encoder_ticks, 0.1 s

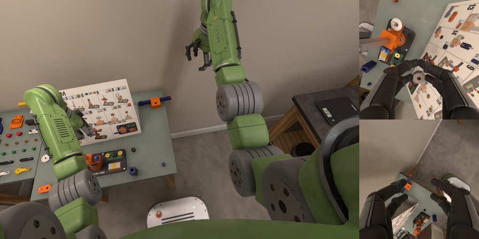R joints 3 26 61 28 135 136 -84, 654 -201 336, 14 9 -99, -84 -52 -16, 49, tips 19 -33 146, 18 32 147, -18 33 147, -18 -34 147. L joints 19 -9 59 56 133 134 -41, 497 330 170, 3 -3 -100, 89 46 1, 0, tips 18 3 146, 18 -7 146, -18 -20 146, -18 20 146. Torso joints 828. Base. Camera 100 -12 858, 48 -9 -87, -19 -98 0
2080,2342,2745,2363,3581,3595,1094,49,19,-33,146,18,32,147,-18,33,147,-18,-34,147,2262,1947,2722,2689,3556,3570,1585,0,18,3,146,18,-7,146,-18,-20,146,-18,20,146,828,0,0,2048

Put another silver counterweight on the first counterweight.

2079,2345,2741,2362,3582,3593,1095,50,19,-33,146,18,33,147,-18,33,146,-18,-33,146,2344,1946,2724,2669,3569,3561,1494,0,18,-10,139,18,13,135,-18,0,138,-18,0,138,828,0,0,2048
